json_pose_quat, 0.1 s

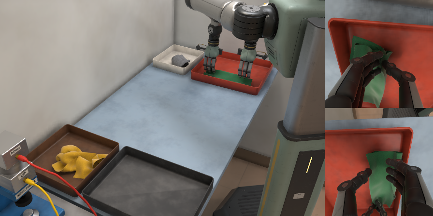R 443 62 76, 0 0 -100, -84 54 0, 33, tips 0 -26 145, 23 25 146, 0 25 147, -23 25 147. L 572 219 41, -6 3 -100, 81 -58 -7, 2, tips 0 15 145, 23 0 145, 0 -4 148, -23 1 146. Base. Camera -1071 699 933, 82 -10 -56, -12 -99 0
{"right": {"position": [0.443, 0.062, 0.076], "rotation": [0.002, 0.478, -0.878, 0.000], "gripper": 0.033, "thumb": [0.000, -0.026, 0.145], "index": [0.023, 0.025, 0.146], "middle": [0.000, 0.025, 0.147], "ring": [-0.023, 0.025, 0.147]}, "left": {"position": [0.572, 0.219, 0.041], "rotation": [0.029, -0.888, -0.459, 0.018], "gripper": 0.002, "thumb": [0.000, 0.015, 0.145], "index": [0.023, 0.000, 0.145], "middle": [0.000, -0.004, 0.148], "ring": [-0.023, 0.001, 0.146]}, "base": [0.000, 0.000, 0.000]}

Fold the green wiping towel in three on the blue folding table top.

{"right": {"position": [0.447, 0.061, 0.076], "rotation": [0.003, 0.530, -0.848, 0.000], "gripper": 0.036, "thumb": [0.000, -0.028, 0.145], "index": [0.023, 0.026, 0.146], "middle": [0.000, 0.026, 0.147], "ring": [-0.023, 0.026, 0.147]}, "left": {"gripper": 0.000, "thumb": [0.000, 0.005, 0.140], "index": [0.023, 0.003, 0.144], "middle": [0.000, 0.005, 0.144], "ring": [-0.023, 0.005, 0.144]}}
